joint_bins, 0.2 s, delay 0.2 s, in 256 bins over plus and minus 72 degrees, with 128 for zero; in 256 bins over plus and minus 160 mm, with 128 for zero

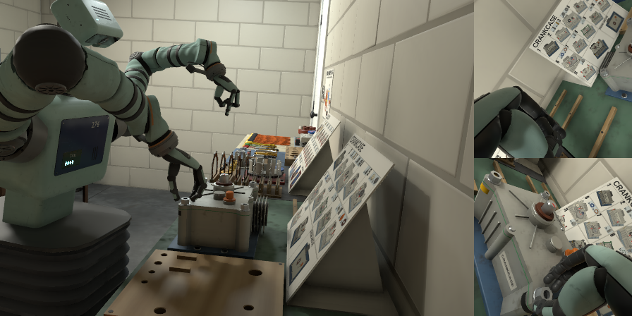R joints 118 59 -93 136 83 -66 97, 396 -30 983, 0 0 -100, 81 59 0, 21, tips 13 22 105, 18 57 106, 3 56 105. L joints 74 135 -41 128 142 -70 33, 362 362 1141, 0 0 -100, -98 20 0, 0, tips 18 -37 67, 14 -40 105, 5 -37 62. Torso joints 200. Camera 741 -872 1241, -26 95 -18, 96 28 6

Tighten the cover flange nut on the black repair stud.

120 128 133 117 162 136 61 67 128 128 128 128 128 128 128 128 128 128 128 128 128 128 128 128 0 128 128 128 128 128 128 128 128 128 128
